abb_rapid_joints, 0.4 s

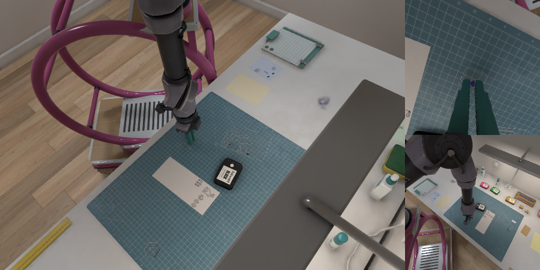R joints 83 54 0 126 16 0 -74, 270 -510 32, 0 0 -100, 43 90 0, 7. Camera 350 -1023 857, -4 54 -84, 100 -5 -8
MoveAbsJ [83.2,54.2,0.0,125.8,16.0,0.2,-73.6], vmax, fine, tool0;
g_MoveTo 7.3;

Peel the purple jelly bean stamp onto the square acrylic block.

MoveAbsJ [83.4,55.1,0.3,125.4,16.1,-0.6,-73.4], vmax, fine, tool0;
g_MoveTo 5.4;
